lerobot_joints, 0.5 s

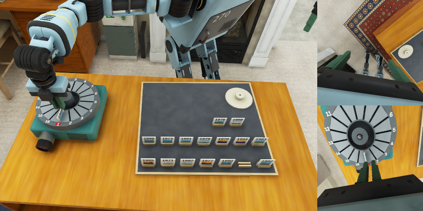R joints 97 114 -77 67 -84 92 -11, 140 -811 172, 0 0 -100, 58 81 0, 10. L joints 124 37 -75 113 108 -106 80, 407 145 284, 0 0 -100, 0 -100 0, 110. Torso joints 439. Base. Camera 736 -804 818, -50 34 -80, 56 83 0
{"right_j1.pos": 97.4, "right_j2.pos": 114.1, "right_j3.pos": -76.9, "right_j4.pos": 66.8, "right_j5.pos": -83.8, "right_j6.pos": 91.5, "right_j7.pos": -10.9, "right_grip.pos": 9, "left_j1.pos": 124.3, "left_j2.pos": 36.9, "left_j3.pos": -74.8, "left_j4.pos": 113.5, "left_j5.pos": 107.8, "left_j6.pos": -106.2, "left_j7.pos": 80.4, "left_grip.pos": 100, "t1.pos": 438.9, "forward.pos": 0.0, "left.pos": 0.0, "turn_left.pos": 0.0}

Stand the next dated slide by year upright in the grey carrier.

{"right_j1.pos": 97.5, "right_j2.pos": 115.2, "right_j3.pos": -74.5, "right_j4.pos": 86.7, "right_j5.pos": -83.5, "right_j6.pos": 92.1, "right_j7.pos": -7.8, "right_grip.pos": 13, "left_j1.pos": 124.5, "left_j2.pos": 36.9, "left_j3.pos": -74.6, "left_j4.pos": 113.5, "left_j5.pos": 107.9, "left_j6.pos": -106.3, "left_j7.pos": 80.5, "left_grip.pos": 100, "t1.pos": 437.9, "forward.pos": -0.1, "left.pos": -0.1, "turn_left.pos": 0.0}
